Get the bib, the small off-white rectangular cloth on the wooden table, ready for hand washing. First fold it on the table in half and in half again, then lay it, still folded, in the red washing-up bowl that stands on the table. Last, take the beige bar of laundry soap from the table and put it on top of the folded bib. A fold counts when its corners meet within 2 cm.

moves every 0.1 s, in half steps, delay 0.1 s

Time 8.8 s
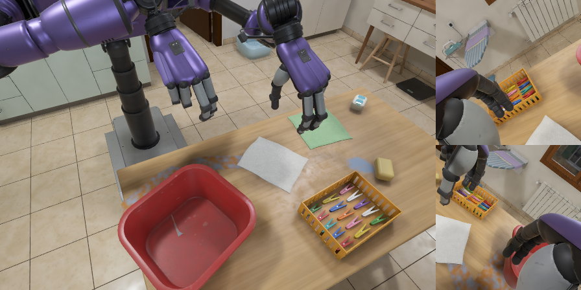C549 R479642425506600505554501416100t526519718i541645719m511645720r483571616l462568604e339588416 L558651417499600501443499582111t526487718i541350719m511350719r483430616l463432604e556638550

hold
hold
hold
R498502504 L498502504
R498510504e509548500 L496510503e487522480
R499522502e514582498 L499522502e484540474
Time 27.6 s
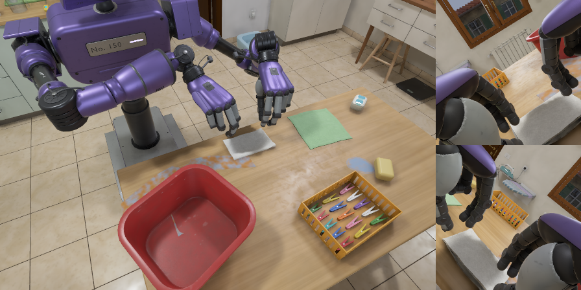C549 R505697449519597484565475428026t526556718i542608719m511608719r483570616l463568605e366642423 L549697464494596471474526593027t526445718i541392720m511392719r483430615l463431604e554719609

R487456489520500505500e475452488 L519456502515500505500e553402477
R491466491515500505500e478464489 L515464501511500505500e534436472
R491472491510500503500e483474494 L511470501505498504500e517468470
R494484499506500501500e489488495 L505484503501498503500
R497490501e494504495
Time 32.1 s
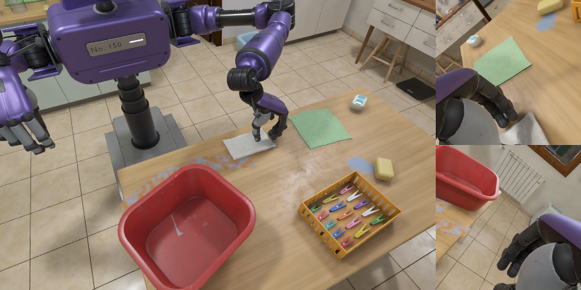C549 R352658398501600500542500409026t526556718i542608719m511608719r483570616l463568605e219621424 L550712451493600496408491462050t526456718i541380720m511380719r483430615l463431604e567621554

hold
hold
R499498502 L499500502
hold
R500500500
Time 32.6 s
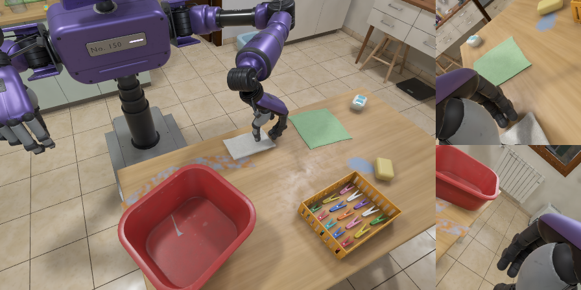C549 R352658398500600500542500409026t526556718i542608719m511608719r483570616l463568605e220620423 L550712451492600496408491462050t526456718i541380720m511380719r483430615l463431604e567621554

hold
hold
hold
L497500501
L497502501
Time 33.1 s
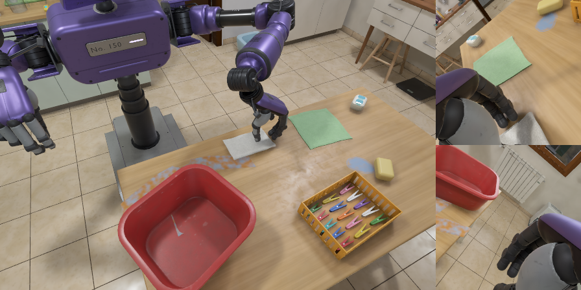C549 R352659398500600500542500409026t526556718i542608719m511608719r483570616l463568605e220621423 L550712451492600496408491462050t526456718i541380720m511380719r483430615l463431604e567622554

L499504502
L499504502
hold
hold
L497504501t500495500i500505500m500505500
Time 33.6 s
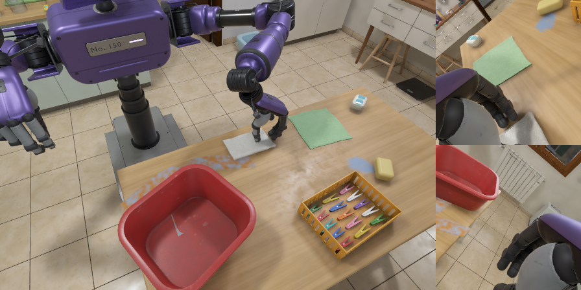C549 R352659398500600500542500409026t526556718i542608719m511608719r483570616l463568605e220621423 L550713451493600496408492462050t526456718i541381719m511380719r483430615l463431604e566622553

L496504500
L492504498t500495500m500505500
L491502500t500495500i500505500m500505500
L491502500t500496500i500505500m500505500
L492502498t500496500i500505500m500505500
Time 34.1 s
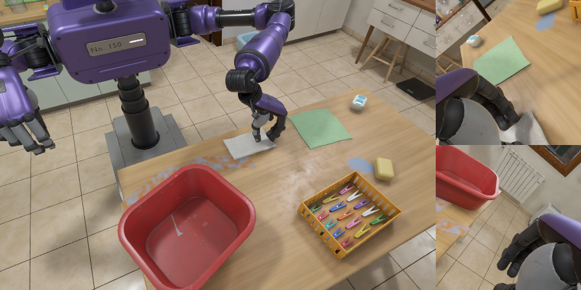C549 R352659398500600500542500409026t526556718i542608719m511608719r483570616l463568605e220621423 L549713451493600496408492462037t526450718i541386719m511387719r483430615l463431604e566622553

L492502498t500496500i500505500m500505500
L491502500t500496500i500505500m500505500
L491504500t500496500i500505500m500505500
L491502500t500496500i500505500m500505500
L492502498t500497500i500505500m500505500
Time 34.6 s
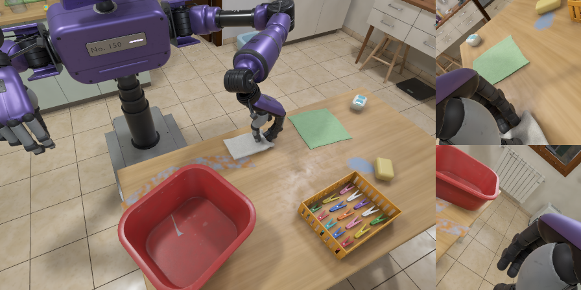C549 R352659398500600500542500409026t526556718i542608719m511608719r483570616l463568605e220621423 L547713450493600496408492462022t526442717i541394720m511395719r483430615l463431604e566622551

L494504499t500497500i500506500m500505500
L493504501t500497501i500506500m500505500
L493504501i500506500m500506500
L491504500t500496500i500507499m500506499
L491504500t500495499i500507499m500506499
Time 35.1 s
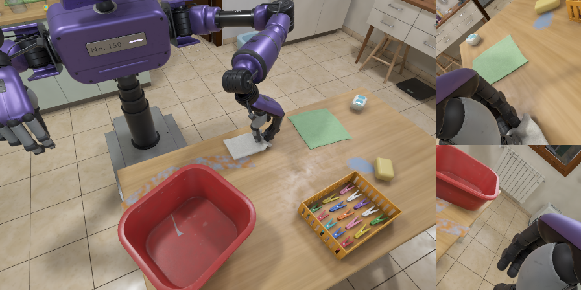C549 R352659398500600500542500409026t526556718i542608719m511608719r483570616l463568605e220621423 L546713449493600495408492462009t526437718i542401720m511402720r483430615l463431604e565622550

L493504501t500494499i500507499m500506499
Lt500499500i499506500m500506500
Lm500501500
Lt501487496i498507497m499507496r500500498l501500498
Lt503473491i497513494m499513493r500500495l501500495
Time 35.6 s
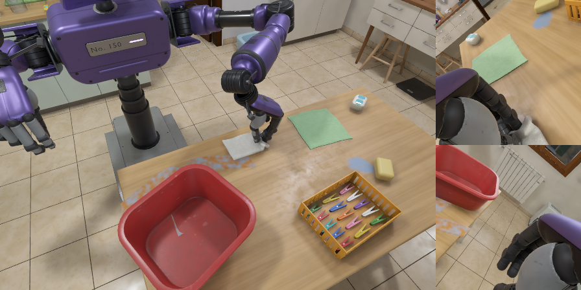C549 R352659398500600500542500409026t526556718i542608719m511608719r483570616l463568605e220621423 L545713449493600495408491462005t526437718i542407721m511406720r483430615l463431604e565622550

Lt504462486i496517492m499518491r500500495
Lr500500495l501499496
Li495516494r500499495l501499496
Lr500499495l501499496
Lr500499495l501499496
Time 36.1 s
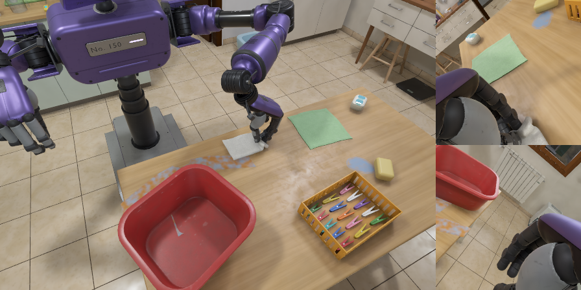C549 R352659398500600500542500409026t526556718i542608719m511608719r483570616l463568605e220621423 L545713449492600495408491462000t526434718i542408719m512407719r483430607l463430597e565622550

Lr500499495l500499496
Lr499499495l500499496
Lr499499496l500499496
Lr499498497l500499497
Lr500498498l500498498
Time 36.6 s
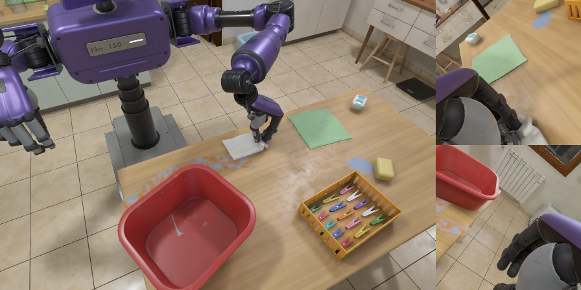C549 R352659398500600500542500409026t526556718i542608719m511608719r483570616l463568605e220621423 L545713449492600495408491462000t525434718i541408720m512407719r483429600l462428591e565622550

Lr500497498
Ll500499499
Lr499498498
hold
hold
